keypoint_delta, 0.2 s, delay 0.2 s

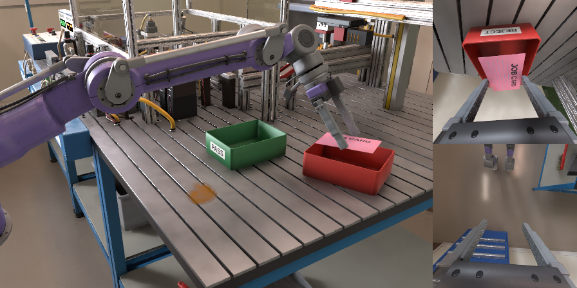R -317 140 140, 0 100 0, 86 0 51, 80. L 294 357 817, 48 81 -33, 56 0 83, 75. Camera 451, -1 41 91, 100 1 0

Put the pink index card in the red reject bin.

L500545499498501498504501505
